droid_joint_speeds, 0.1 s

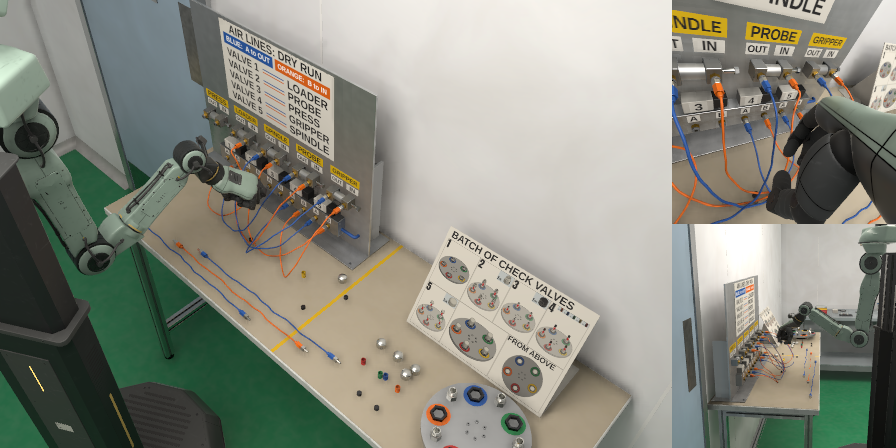R joints 38 0 123 -10 -88 41, 456 -299 179, 24 12 -96, 25 -97 -6, 11, tips 22 35 129, 24 78 131, 8 53 89, -13 48 80. Torso joints 792. Base. Camera -844 -903 1464, 69 18 -70, 25 -97 0

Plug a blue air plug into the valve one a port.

[0.26, -0.30, 0.03, 0.56, 0.34, -0.78, 0.91, 0.000, 0.000, 0.000, 0.000, 0.000, 0.000, 0.000, 0.000, 0.000, 0.000, 0.000, 0.000, 0.000, 0.000, 0.000, 0.00]
